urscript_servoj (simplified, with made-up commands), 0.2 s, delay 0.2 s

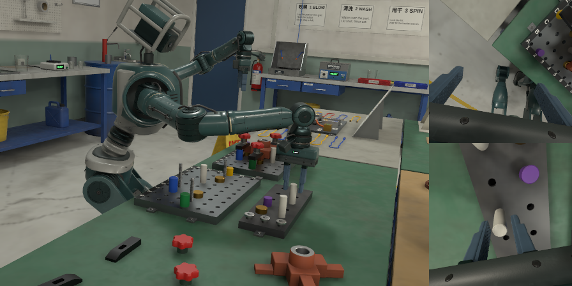R joints 78 67 -66 67 -100 100 -63, 482 -534 69, 0 0 -100, -88 48 0, 32. L joints 111 46 -77 97 -71 115 -123, 425 225 264, 0 0 -100, 0 -100 0, 110. Torso joints 278. Base. Camera 139 -1678 467, 9 97 -24, 99 -8 7
right: servoj([1.3531, 1.1674, -1.1514, 1.1761, -1.7390, 1.7411, -1.0973])
right: rq_move(180)
left: servoj([1.9354, 0.8092, -1.3473, 1.6950, -1.2319, 2.0089, -2.1502])
left: rq_move(0)
set_torso([0.278])
set_base([0.000, 0.000, 0.0000])

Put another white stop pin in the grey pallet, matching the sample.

right: servoj([1.3512, 1.1685, -1.1516, 1.1772, -1.7387, 1.7377, -1.0971])
right: rq_move(194)
set_base([0.000, 0.000, -0.0006])
